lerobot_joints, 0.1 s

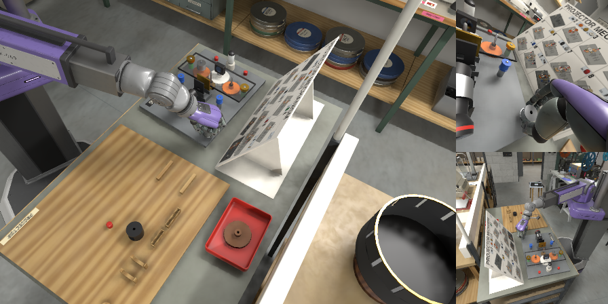R joints -38 85 96 19 -52 -33, 535 466 48, 0 0 -100, 44 90 0, 25, tips 15 28 122, 24 67 123, 6 68 122, -8 30 74, -17 31 65. Torso joints 662. Base. Camera 1033 111 842, -42 37 -83, 59 80 6
{"j1.pos": -38.4, "j2.pos": 84.7, "j3.pos": 96.2, "j4.pos": 19.5, "j5.pos": -52.0, "j6.pos": -33.2, "grip.pos": 26, "thumb_x.pos": 15.0, "thumb_y.pos": 28.0, "thumb_z.pos": 121.5, "index_x.pos": 23.6, "index_y.pos": 67.2, "index_z.pos": 122.7, "middle_x.pos": 6.1, "middle_y.pos": 67.9, "middle_z.pos": 122.4, "ring_x.pos": -8.5, "ring_y.pos": 30.2, "ring_z.pos": 73.8, "little_x.pos": -16.7, "little_y.pos": 30.7, "little_z.pos": 64.6, "t1.pos": 661.6, "forward.pos": 0.0, "left.pos": 0.0, "turn_left.pos": 0.0}

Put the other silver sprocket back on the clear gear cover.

{"j1.pos": -38.4, "j2.pos": 86.5, "j3.pos": 95.2, "j4.pos": 19.0, "j5.pos": -53.8, "j6.pos": -32.5, "grip.pos": 10, "thumb_x.pos": 16.0, "thumb_y.pos": 41.3, "thumb_z.pos": 117.2, "index_x.pos": 22.5, "index_y.pos": 59.5, "index_z.pos": 120.7, "middle_x.pos": 6.0, "middle_y.pos": 59.1, "middle_z.pos": 119.7, "ring_x.pos": -8.5, "ring_y.pos": 29.2, "ring_z.pos": 69.8, "little_x.pos": -15.7, "little_y.pos": 29.7, "little_z.pos": 60.6, "t1.pos": 661.6, "forward.pos": 0.1, "left.pos": 0.0, "turn_left.pos": 0.0}
